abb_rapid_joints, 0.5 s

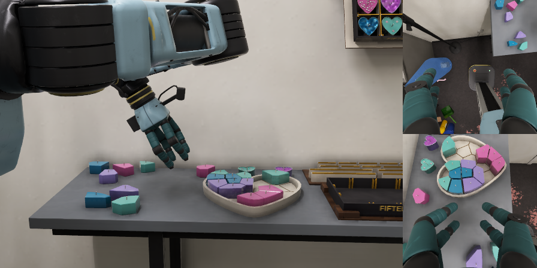R joints 95 30 -106 87 -106 99 47, 533 -230 947, 8 -50 -86, -99 -16 0, 41, tips 19 -28 131, 19 29 131, -19 27 131, -19 -28 131. L joints 128 60 -78 126 -58 110 -18, 323 201 1214, 20 0 -98, 0 -100 0, 112, tips 19 66 131, 19 -66 131, -19 -66 131, -19 66 131. Torso joints 705. Base. Camera -357 -456 1197, 96 18 -22, 19 -98 -1
T_ROB_R: MoveAbsJ [94.7,30.0,-105.9,86.6,-105.9,98.7,47.0], vmax, fine, tool0;
T_ROB_R: g_MoveTo 40.6;
T_ROB_R: Set_thumb [18.6,-28.2,131.2];
T_ROB_R: Set_index [18.6,28.6,130.9];
T_ROB_R: Set_middle [-18.6,26.7,131.0];
T_ROB_R: Set_ring [-18.6,-27.5,130.8];
T_ROB_L: MoveAbsJ [127.6,60.4,-77.6,125.5,-57.6,109.6,-18.0], vmax, fine, tool0;
T_ROB_L: g_MoveTo 111.7;
T_ROB_L: Set_thumb [18.6,66.1,131.0];
T_ROB_L: Set_index [18.6,-66.1,131.0];
T_ROB_L: Set_middle [-18.6,-66.1,131.0];
T_ROB_L: Set_ring [-18.6,66.1,131.0];
Set_torso [705.1];
Set_base [0.0,0.0,0.0];

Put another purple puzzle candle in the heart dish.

T_ROB_R: MoveAbsJ [91.5,15.2,-106.5,83.4,-104.7,98.3,54.0], vmax, fine, tool0;
T_ROB_R: g_MoveTo 41.1;
T_ROB_R: Set_thumb [18.6,-28.8,131.2];
T_ROB_R: Set_index [18.6,28.8,130.9];
T_ROB_R: Set_middle [-18.6,26.9,131.0];
T_ROB_R: Set_ring [-18.6,-27.3,130.8];
T_ROB_L: MoveAbsJ [127.7,60.2,-77.6,125.3,-57.5,109.7,-17.9], vmax, fine, tool0;
Set_torso [703.8];
Set_base [-0.1,0.0,0.0];
